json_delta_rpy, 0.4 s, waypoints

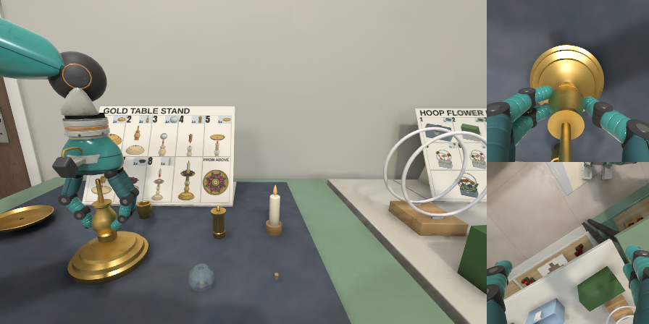R 424 -302 314, 1 0 -100, 0 100 0, 126, tips 0 -75 146, 12 74 147, -12 74 147. L 371 448 91, 0 0 -100, -58 81 0, 33, tips 0 25 145, 12 -25 146, -12 -25 146. Base. Camera 188 49 294, 82 50 -26, 52 -85 0

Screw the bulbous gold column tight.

{"right": {"position": {"x": -0.2, "y": -0.3, "z": -1.7}, "rotation": {"roll": 0.0, "pitch": 0.2, "yaw": 0.0}}, "left": {"position": {"x": 0.6, "y": 0.2, "z": 0.7}, "rotation": {"roll": 0.0, "pitch": -0.1, "yaw": -52.7}, "grip": 0.14, "thumb": {"thumb_x": 0.0, "thumb_y": -17.0, "thumb_z": -6.0}, "index": {"index_x": 0.0, "index_y": 14.0, "index_z": -4.0}, "middle": {"middle_x": 0.0, "middle_y": 14.1, "middle_z": -4.1}}, "base": {"forward": -0.2, "left": 0.1, "turn_left": 0.0}}
